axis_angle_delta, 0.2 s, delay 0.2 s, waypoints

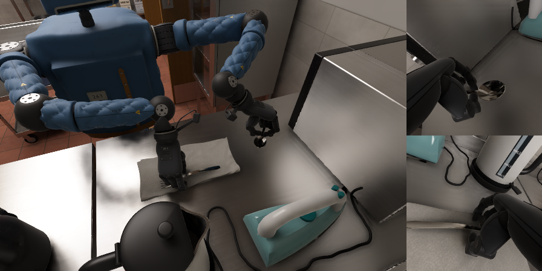R 555 162 4, 0 21 -98, 92 -39 -8, 13, tips 17 26 108, 26 66 109, 6 44 75, -13 40 67. L 521 445 59, 11 13 -99, -30 -94 -16, 0, tips 17 -35 107, 24 -52 108, 6 -45 64, -13 -42 57. Camera 903 107 553, -65 23 -72, 34 94 -1

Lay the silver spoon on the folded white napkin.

right position: -0.1 -0.5 4.3; gripper: 1.3; thumb: -0.1 0.1 0.0; index: 0.0 0.1 0.0; middle: 0.0 0.0 0.0; ring: 0.0 0.0 0.0
left position: -0.1 -0.1 0.0; rotation: -0.01 -0.10 0.99 0.5; thumb: 0.1 -0.3 -0.2; index: 0.0 0.3 -0.2; middle: 0.0 0.0 0.0; ring: 0.0 0.1 0.0
